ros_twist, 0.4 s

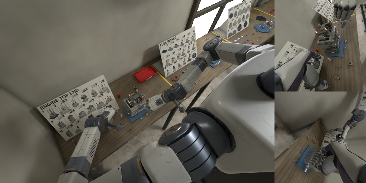R 357 54 167, 48 1 -88, -1 100 0, 12, tips 15 28 125, 15 66 126, 6 43 74, -10 40 66, -21 39 59. L 417 297 169, 0 0 -100, -67 74 0, 81, tips 15 2 124, 24 -95 125, 6 -95 125, -10 -40 66, -21 -39 59. Base. Camera 88 344 950, 44 -31 -84, -58 -82 0

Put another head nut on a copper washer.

right_twist: {linear: {x: 0.016, y: -0.001, z: -0.193}, angular: {x: 0.00, y: -0.10, z: 0.12}}
right_gripper: {position: 0.012}
right_thumb: {thumb_x: 0.000, thumb_y: 0.000, thumb_z: 0.000}
right_index: {index_x: 0.000, index_y: 0.000, index_z: 0.000}
right_middle: {middle_x: 0.000, middle_y: 0.000, middle_z: 0.000}
right_ring: {ring_x: 0.000, ring_y: 0.000, ring_z: 0.000}
right_little: {little_x: 0.000, little_y: 0.000, little_z: 0.000}
left_twist: {linear: {x: 0.000, y: 0.000, z: 0.000}, angular: {x: 0.00, y: 0.00, z: 0.00}}
left_gripper: {position: 0.082}
left_thumb: {thumb_x: 0.000, thumb_y: 0.000, thumb_z: 0.000}
left_index: {index_x: 0.000, index_y: 0.000, index_z: 0.000}
left_middle: {middle_x: 0.000, middle_y: 0.000, middle_z: 0.000}
left_ring: {ring_x: 0.000, ring_y: 0.000, ring_z: 0.000}
left_little: {little_x: 0.000, little_y: 0.000, little_z: 0.000}
cmd_vel: {linear: {x: 0.000, y: 0.000}, angular: {z: 0.000}}
